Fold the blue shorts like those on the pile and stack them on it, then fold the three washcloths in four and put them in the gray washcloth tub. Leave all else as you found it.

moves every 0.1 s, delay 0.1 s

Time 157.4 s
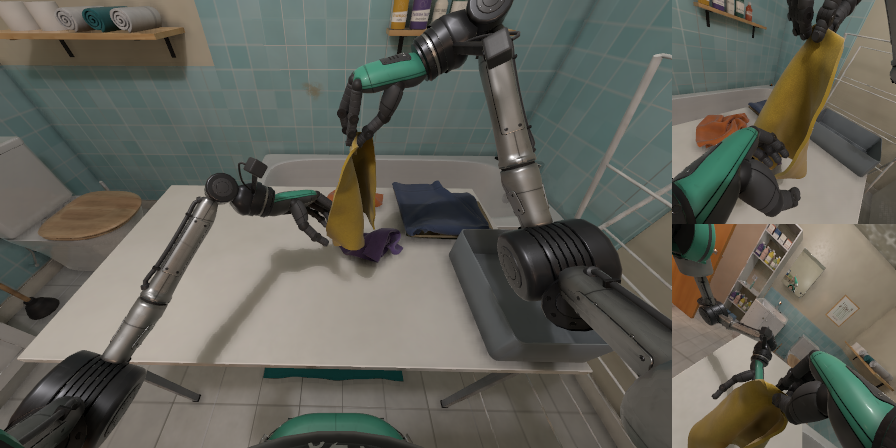C544 R509546348470595499405470497000t519541624i521556627m502550624r487547622l472549609e570563297 L497590337566564462450500413044t515482624i521424625m504424625r487423621l472422609e419595265 E500541

Lt500498500i500501500m500501500r500501500l500503500
Lt500494500i500505500m500504500r500505500l500506500
Ll500506500
Lt500495500i500504500m500504500r500505500l500506500
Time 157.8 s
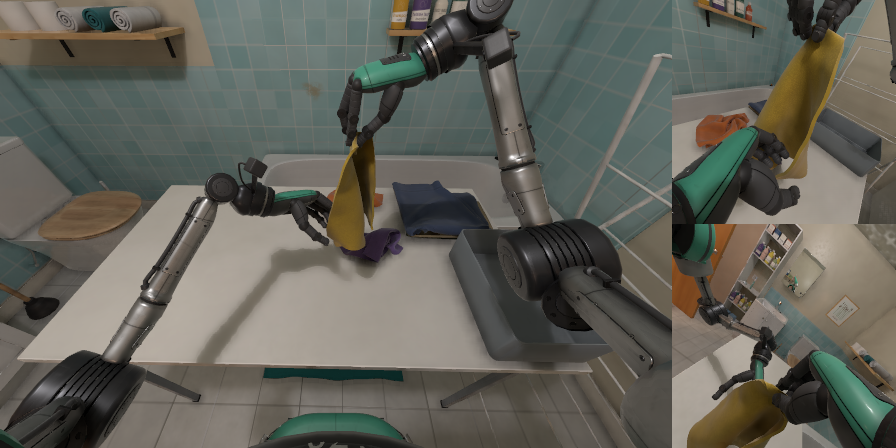C544 R509546348470595499405470497000t519541624i521556627m502550624r487547622l472549609e570563297 L497590337566564462450500413036t515478624i521428625m504427625r487427621l472427609e419595265 E500541

Lt500496500i500504500m500504500r500504500l500505500
Lt500496500i500504500m500504500r500504500l500505500
Lt500496500i500504500m500504500r500504500l500505500
Lt500496500i500504500m500504500r500504500l500505500
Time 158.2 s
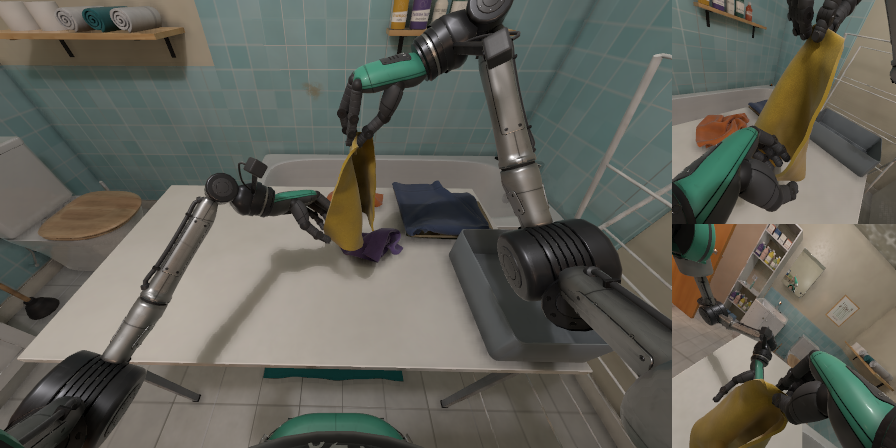C544 R509546348470595499405470497000t519541624i521556627m502550624r487547622l472549609e570563297 L497590337566564462450500413028t515474624i521432625m504431625r487431621l472432609e419595265 E500541

Lt500495500i500504500m500504500r500504500l500505500
Li500504500m500504500r500504500l500505500
Lt500496500i500504500m500504500r500504500l501505500
Lt500495500i500504500m500504500r500504500l501505500
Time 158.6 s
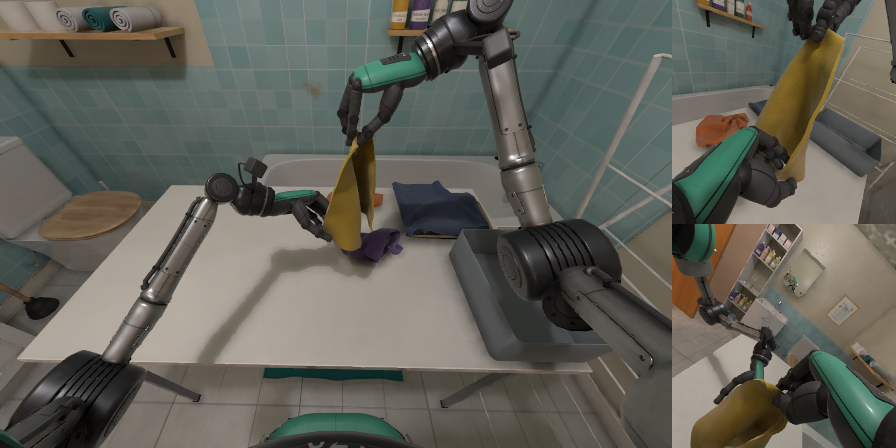C544 R509546348470595499405470497000t519541624i521556627m502550624r487547622l472549609e570563297 L497590337566564462450500413017t515468625i521437625m504437625r487437621l472440609e419595265 E500541

Lt500495500i500504500m500504500r500504500l500505500
Lt500495500i500505500m500504500r500504500l500504500
Lt500495500i500505500m500504500r500504500l500505500
Lt500495500i500505500m500504500r500504500l500505500
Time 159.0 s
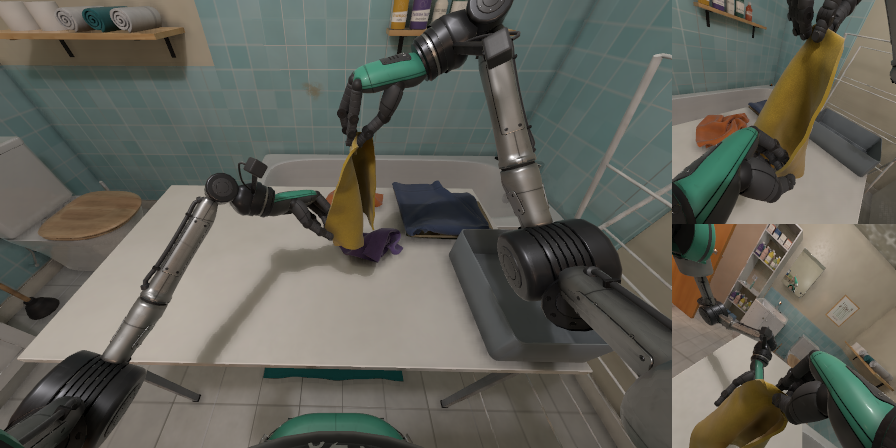C544 R509546348470595499405470497000t519541624i521556627m502550624r487547622l472549609e570563297 L497590337566564462450500413007t515463625i521442625m504441625r487441621l472445609e419595265 E500541

Lt500495500i500505500m500505500r500504500l500505500
Lt500494500i500505500m500505500r500505500l500504500
Lt500493499i500507499m500505500r500505500
Lt500492499i500508498m500505500r500505500
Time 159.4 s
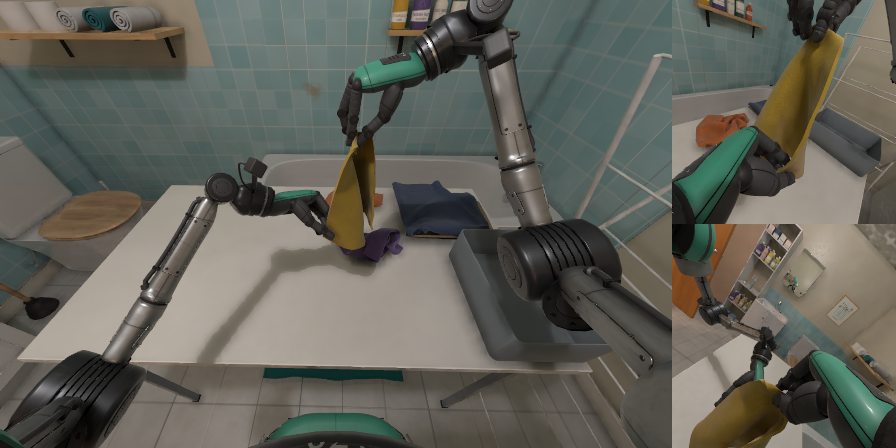C544 R509546348470595499405470497000t519541624i521556627m502550624r487547622l472549609e570563297 L497590337566564462450500413001t515461626i521445627m504446626r487447621l472450609e419595265 E500541

Lt500497498i500506498m500506499r500505500
Li499504499m500507499r500504500
Lt501479493i498512496m500507497
Lt503462485i498520492m501509495
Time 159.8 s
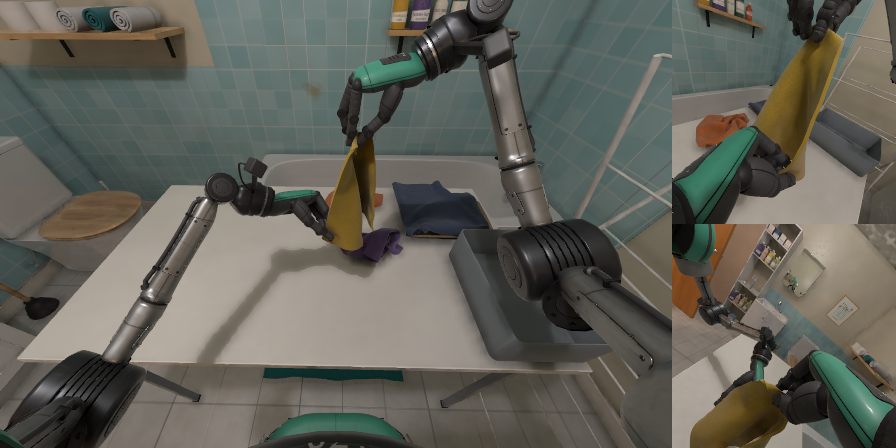C544 R509546348470595499405470497000t519541624i521556627m502550624r487547622l472549609e570563297 L497590337566564462450500413000t515463626i521447626m504450626r487453622l472451609e419595265 E500541

Lt506448472i497527486m501513492
Li498528485
hold
Lt506452471
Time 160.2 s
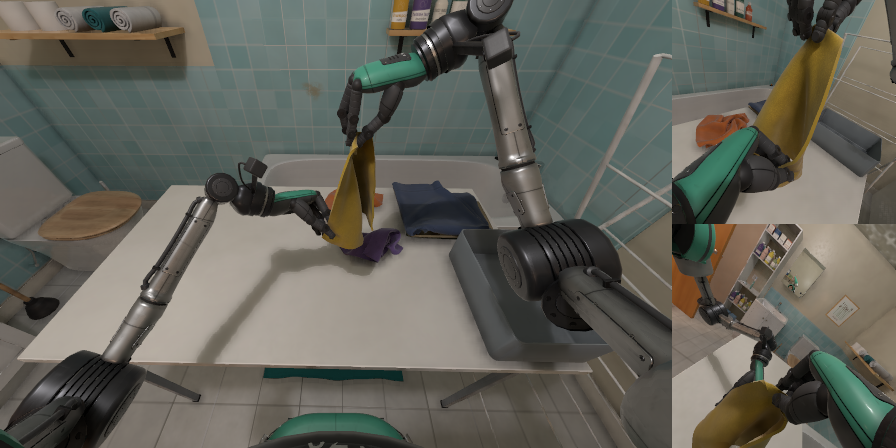C544 R509546348470595499405470497000t519541624i521556627m502550624r487547622l472549609e570563297 L497590337566564462450500413000t515458626i521447626m505448627r487453622l472451609e419595265 E500541

hold
Lt506453472
hold
hold
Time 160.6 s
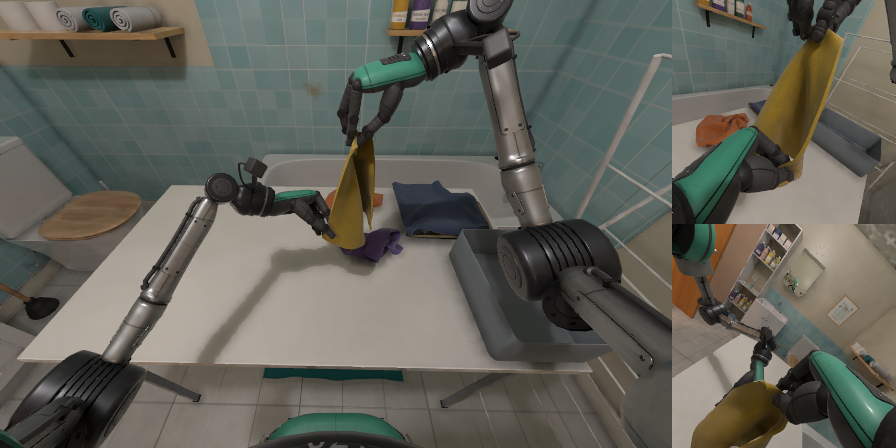C544 R509546348470595499405470497000t519541624i521556627m502550624r487547622l472549609e570563297 L497590337566564462450500413000t515457625i522447626m505448627r487453622l472451609e419595265 E500541

hold
hold
hold
hold
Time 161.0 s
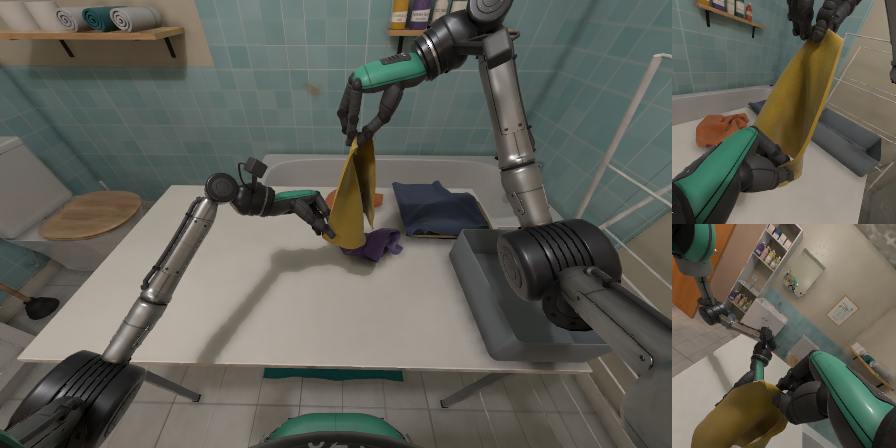C544 R509546348470595499405470497000t519541624i521556627m502550624r487547622l472549609e570563297 L497590337566564462450500413000t515457625i522447626m505448627r487453622l472451609e419595265 E500541

hold
hold
hold
hold
hold
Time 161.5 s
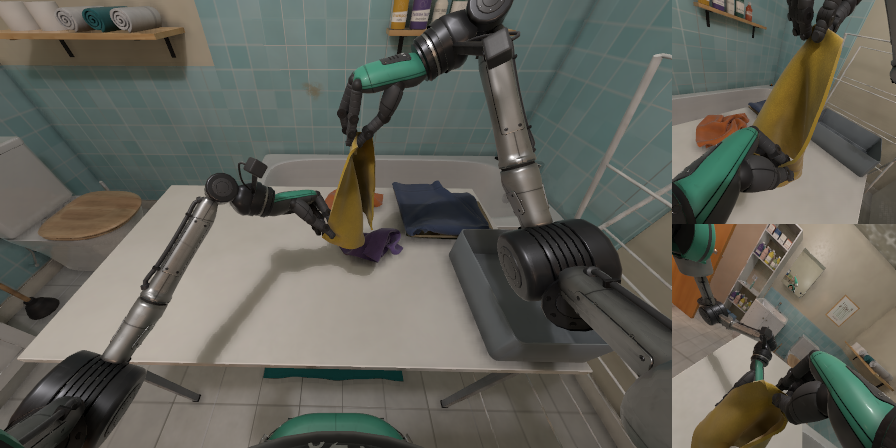C544 R509546348470595499405470497000t519541624i521556627m502550624r487547622l472549609e570563297 L497590337566564462450500413000t515457625i522447626m505448627r487453622l472451609e419595265 E500541

hold
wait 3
L499500499
R502502498499503500500 L497499498501499502500
R503504496499506500500 L493498497503498504500
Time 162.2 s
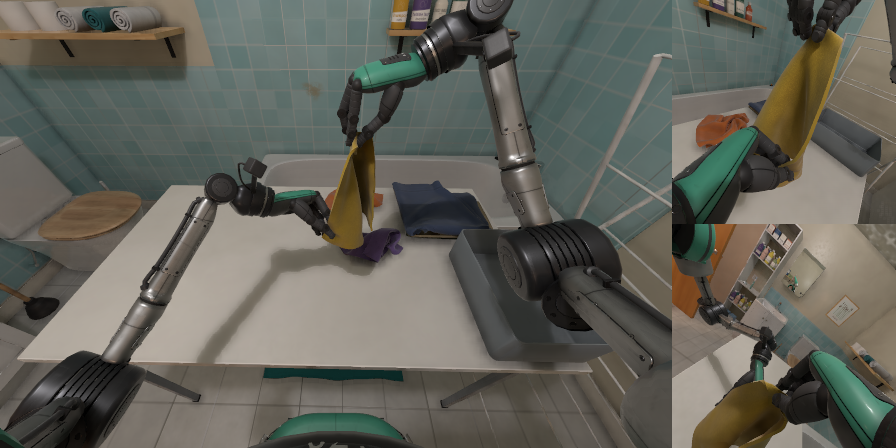C544 R509546348470595499405470497000t519541624i521556627m502550624r487547622l472549609e570563297 L496590336566564462450500413000t515457625i522447626m505448627r487453622l472451609e419595265 E500541

R505506494499509500500 L489497496505497507500
R506507493498511499500 L487496495506497508500
R507509492498512499500 L486495494506496509500
R506510492498513499500 L486495494506496510500
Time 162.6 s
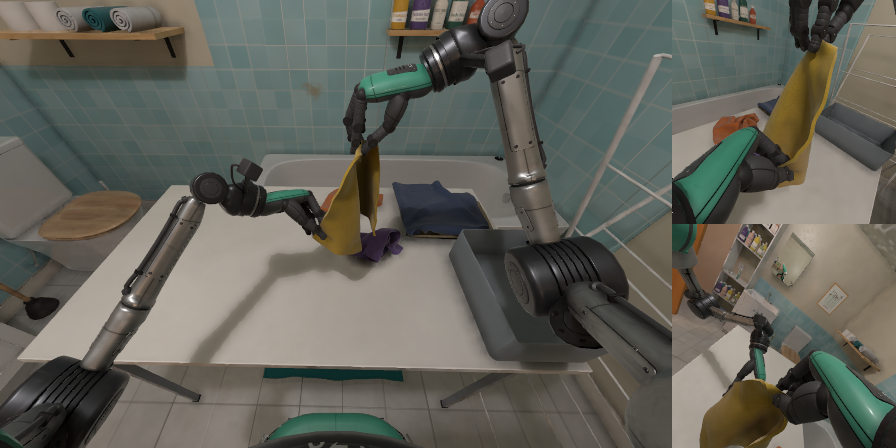C544 R511550345470596501405471514000t519541624i521556627m502550625r487547622l472549609e575570293 L490589335560575471455502411000t515457625i522447626m505448627r487453622l472451609e413593262 E500541

R506510492498513499500 L486495495506496510500
R506510492498512500500 L486495495506496509500
R506511492498512499500 L487494495506496509500
R505511492498513499500 L487494495506496510500
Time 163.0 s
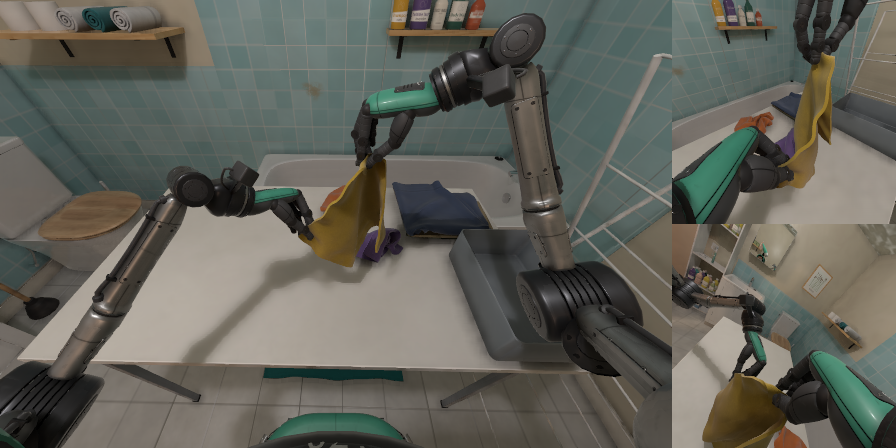C544 R514554342472596504409472530000t518541624i521556627m502550625r487547622l472549609e579574289 L485587333551584481459504409000t515457625i522447626m505448627r487453622l472451609e409592261 E500541

R504512491498513499500 L488494495507497510500
R503512491498513499500 L488493495507497510500
R502512491498512499500 L489493495506496510500
R501513491498512499500 L490492496506496509500
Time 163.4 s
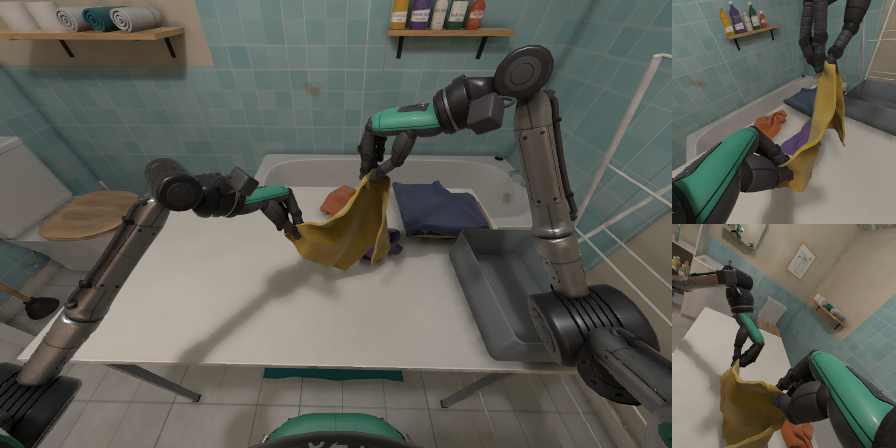C544 R515560338475596506417475549000t518541624i522556627m502550625r487547622l472549609e583581282 L478584331537593493465508407000t515456625i522447626m505448627r487453622l472451609e403588260 E500541

R501514491498513499500 L491492496506496509500
R501514491498513499500 L492492496506496510500i496529485
R501514491498513499500e502512486 L492492496506496510500
R501514491498513499500 L492491496507496510500e497496503
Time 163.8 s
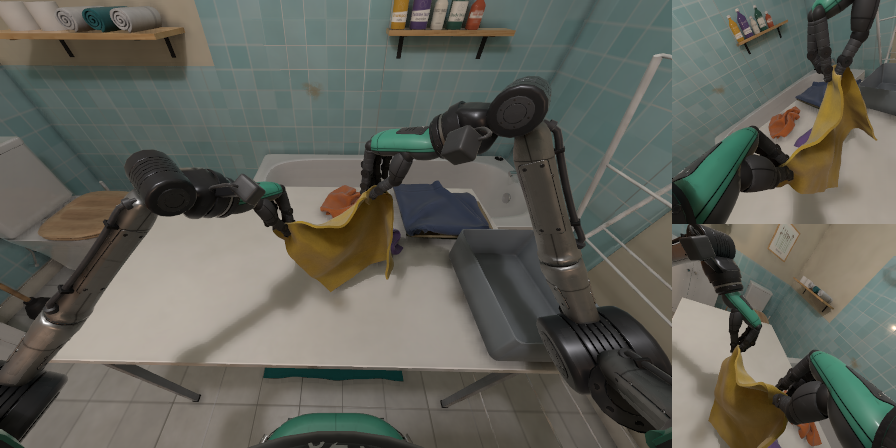C544 R516565335477597508426477563000t518541624i522556627m501550625r487547622l472549609e586584277 L475582330525597503468511406000t515456625i522447627m505448627r487453622l472451609e401586260 E500541

R500514491498512500500 L493491496507497510500
R500515491498512499500 L494491496506497509500
R499515491498513499500 L494491496506496509500
R498515491498513499500 L494492496506496510500
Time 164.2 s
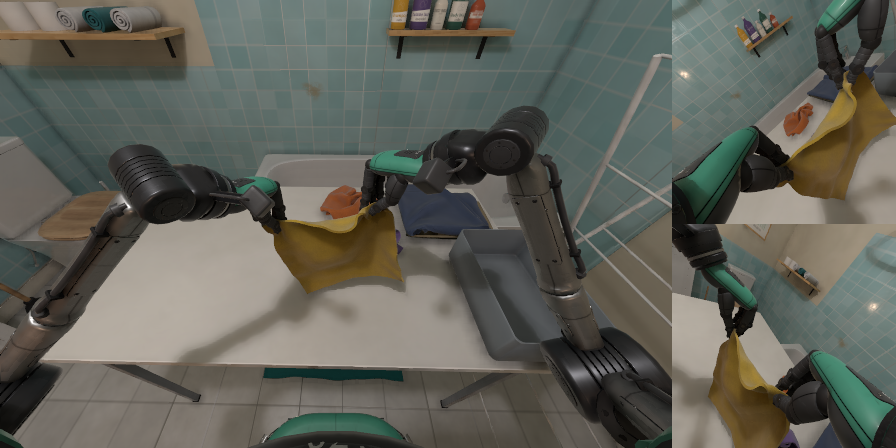C544 R516572331480597510439480577000t517541624i522556627m501551625r487547622l472549609e586589271 L471578329511598513472516405000t515456625i522447627m505448627r487453622l472451609e400584262 E500541

R498512493498510499500 L496493497505497508500
R498508495499507499500 L497494498504498505500
R499504497499504500500 L499496499502499503500
hold
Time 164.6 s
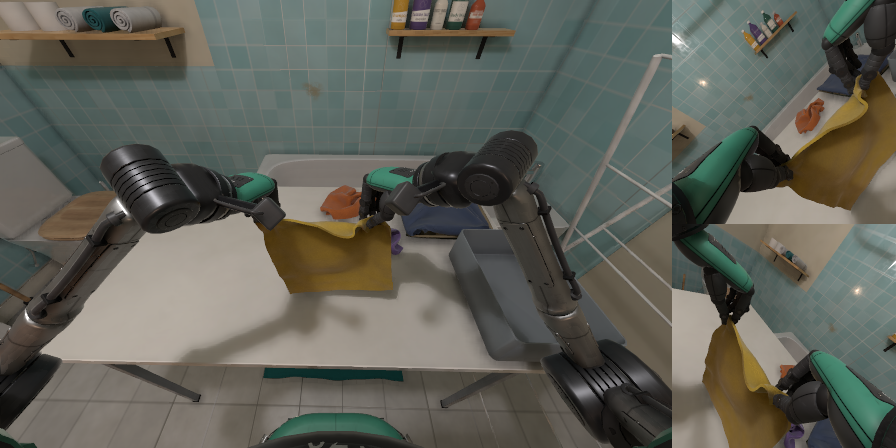C544 R515576328482598510450482585000t517541624i522555627m501551625r487547622l472549609e586591268 L469575328501598521474520406000t515456625i522446627m505448627r487453622l472451609e399582264 E500541

R500500500500500500500
hold
hold
hold
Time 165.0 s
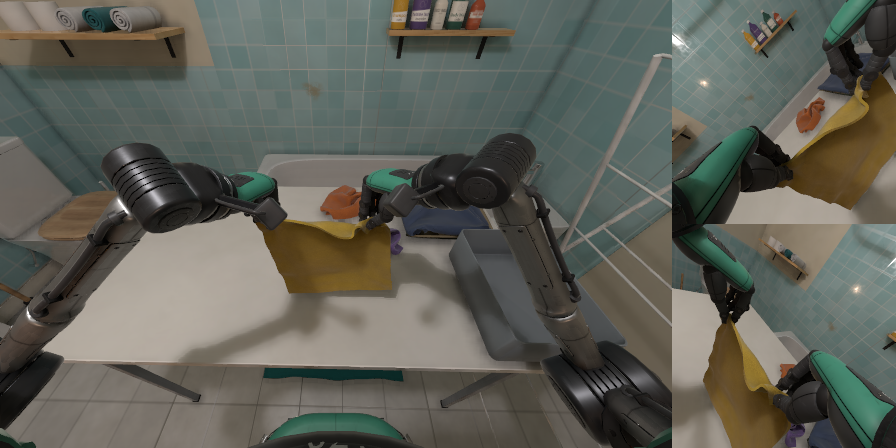C544 R515577328482598510450482585000t517541624i522555627m501551625r487547622l472549609e586592267 L469575328500598520474520405000t515455625i523446627m505448627r487453622l472451609e399581265 E500541

L500500499
hold
hold
hold
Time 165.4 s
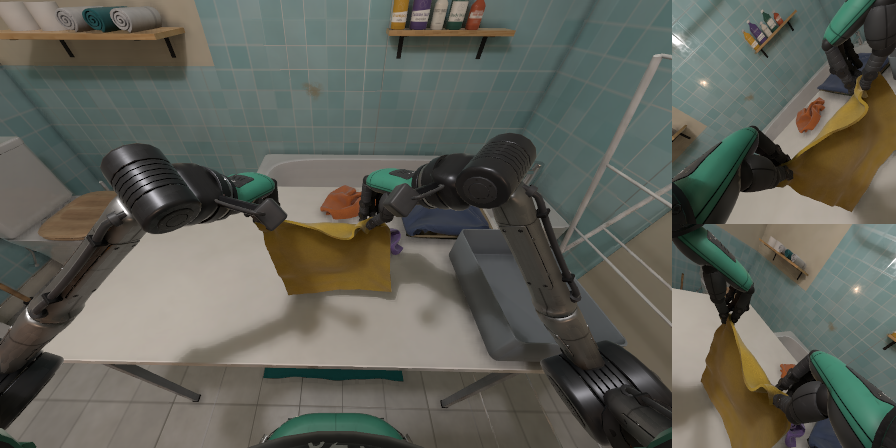C544 R515577328482598510450482585000t517541624i522555627m501551625r487547622l472549609e586591267 L469575328500598520474520405000t515455625i522447627m505448627r487453622l472451609e399581265 E500541

hold
hold
hold
hold
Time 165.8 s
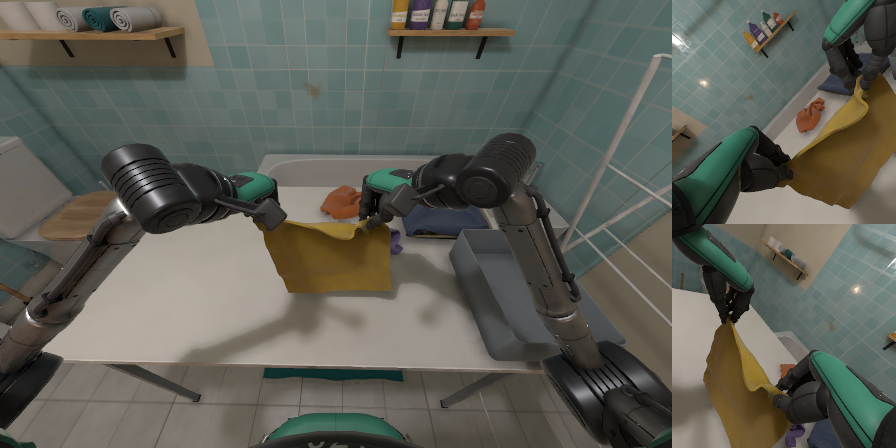C544 R515577328482598510450482585000t517541624i522555627m501551625r487547622l472549609e586591267 L469575328500598520474520405000t515455625i522447627m505448627r487453622l472451609e399581265 E500541

hold
hold
hold
hold
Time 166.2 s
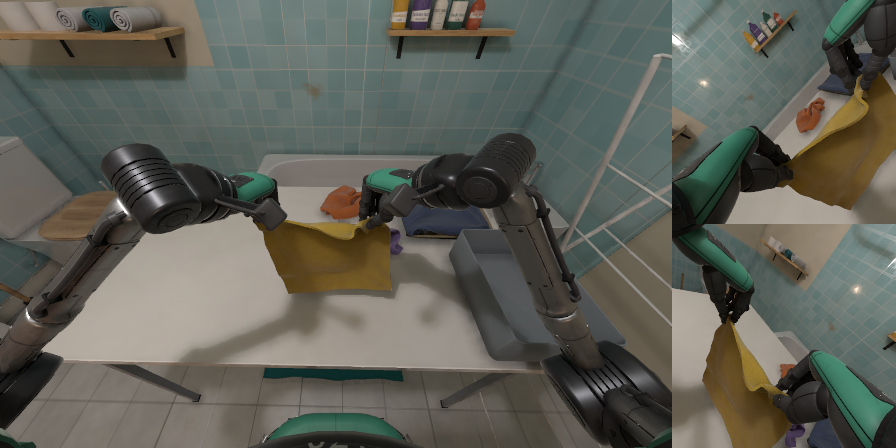C544 R515577328482598510450482585000t517541624i522555627m501551625r487547622l472549609e586591267 L469575328500598520474520405000t515455625i522447627m505448627r487453622l472451609e399581265 E500541

hold
hold
hold
hold
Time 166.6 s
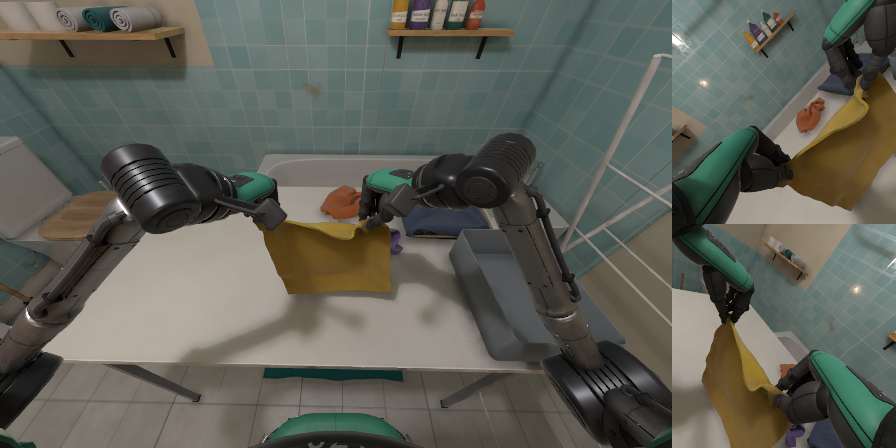C544 R515577328482598510450482585000t517541624i522555627m501551625r487547622l472549609e586591267 L469575328500598520474520405000t515455625i522447627m505448627r487453622l472451609e399581265 E500541

hold
hold
hold
R499502499499500500500 L499500499499500500500
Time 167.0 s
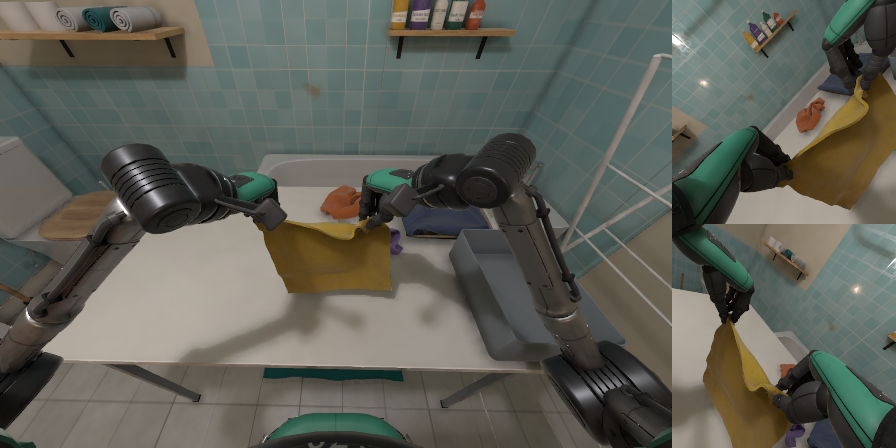C544 R515577328482598510450482585000t517541624i522555627m501551625r487547622l472549609e586591267 L469575328500598520474520405000t515455625i522447627m505448627r487453622l472451609e399581265 E500541

R497506498498500500500 L498500498498500500500
R496510497496500500500 L496500497497500500500
R496512496495500500500 L495500496495500500500
R496512495495500500500 L495501495495500500500
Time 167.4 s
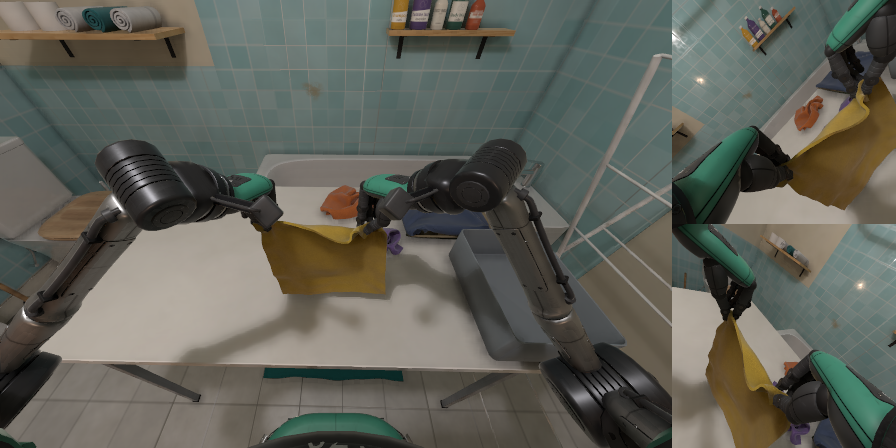C544 R514580327482598505450486585000t517541624i522555627m501551625r487547622l472549609e586592267 L467575327500599516474515405000t515455625i522447627m505448627r487453622l472451609e399581265 E500541

R496513494495500500500 L496501494495500500500
R497513494495500500500 L497502494495500500500
R498512494495500500500 L497503495495500500500
R498512494495500500500 L497503494495500500500
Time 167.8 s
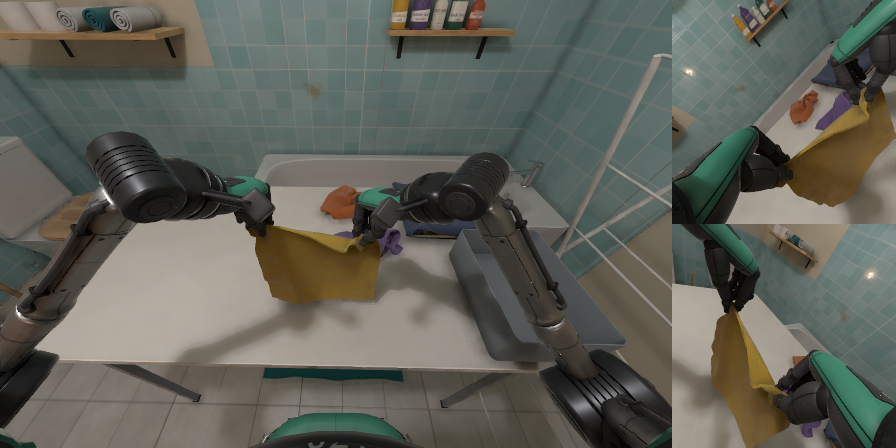C544 R512586324482598498450492586000t517541624i522555627m501551625r487547622l472549609e585594264 L466576324500600509474508404000t515455625i522447627m505448627r487453622l472451609e399581265 E500541

R498513494495500499500 L497503494495500500500
R499513494495500499500 L498504494495501500500
R499513494495500500500 L499505494495501500500
R500513494494500500500 L499507493494500500500e498498499
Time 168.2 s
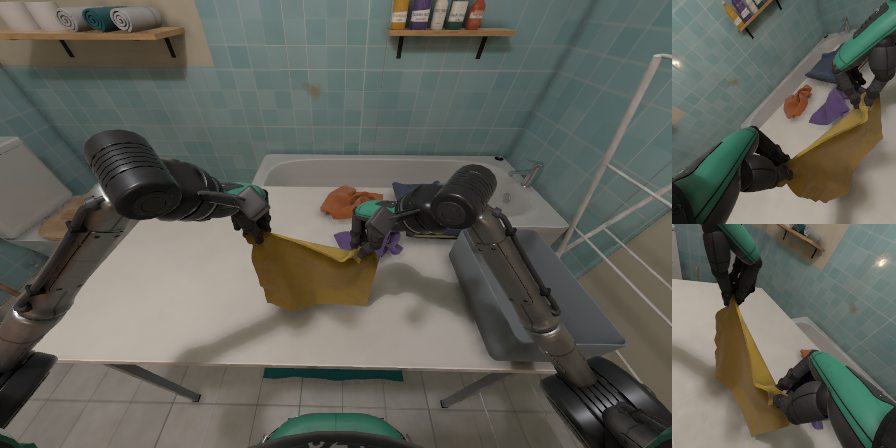C544 R512592321482598491450499586000t517540624i522555627m501551625r487547622l472549609e585595262 L465578321500600501474501404000t515455625i522446627m505448627r487453622l472451609e398581264 E500541

R500512494494500500500 L500509493494500500500e495496499
R500509495495500500500 L500509495495500500500e493494499
R500507496496500500500 L499507496496500500500e494494499
L499504498e497496499
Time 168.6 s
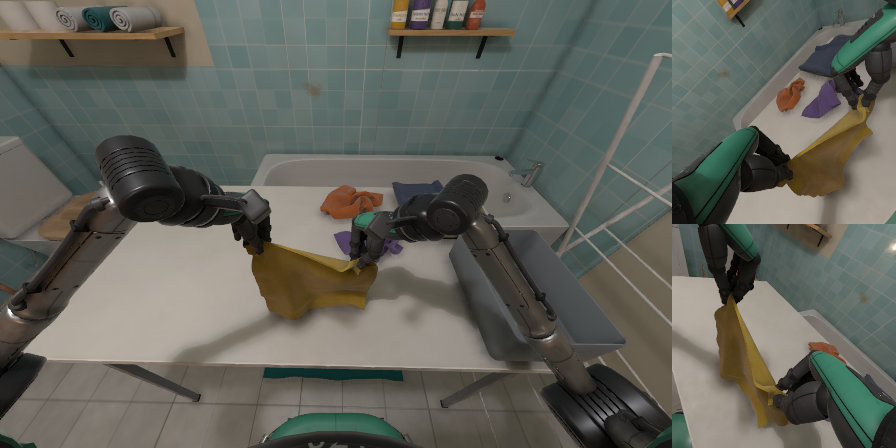C544 R512595319482597484450505586000t517540624i522555627m501551625r487547622l472549609e585596261 L465582319501600494474495404000t515455625i522446627m505448627r487453622l472451609e397579264 E500541

L500501499
hold
hold
hold
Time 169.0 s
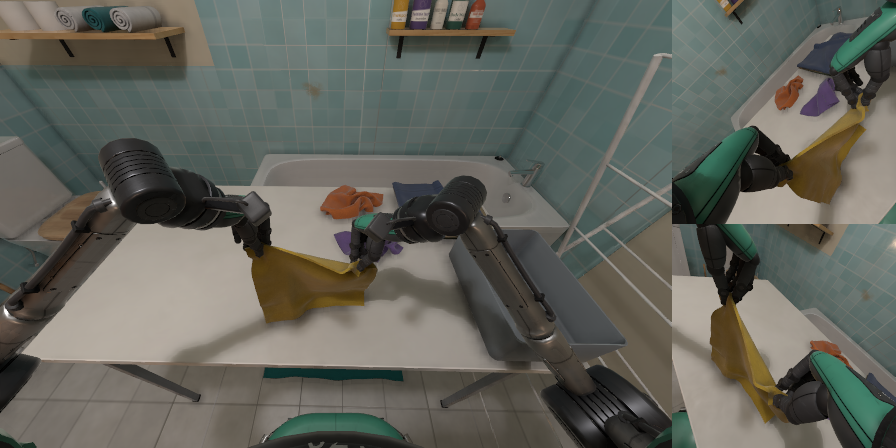C544 R512596318482597483450506586000t517540624i522555627m501551625r487547622l472549609e585596261 L465582318500600493474494404000t515455625i522446627m505448627r487453622l472451609e396579263 E500541

hold
R500503503501501500500 L500502503
R501507506 L500506506501500500500
R501511509502500500500 L500510509503500500500
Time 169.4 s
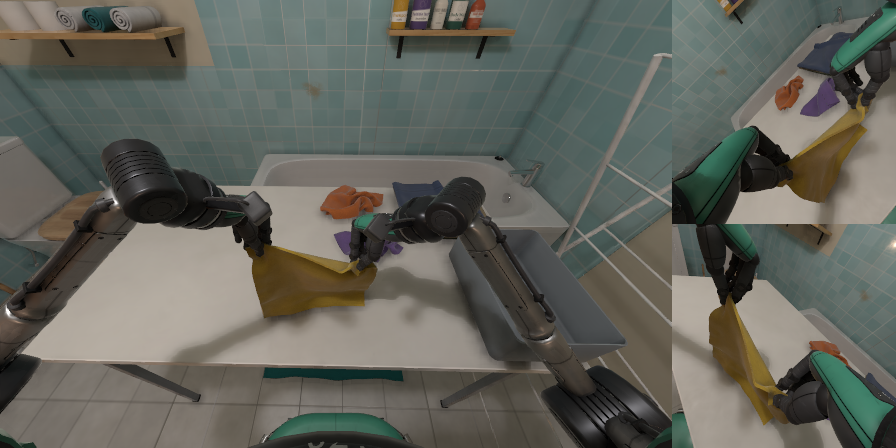C544 R512597320482597484450505587000t517540624i522555627m501551625r487547622l472549609e585596260 L465584319501600494474494404000t515455625i522446627m505448627r487453622l472451609e396579263 E500541

R500513512503500500500 L500513512504500501500
R500514513504500499500 L500514513504500501500
R501515513504501499500 L500514514504500500500
R501515514504501500500 L500514514504500500500
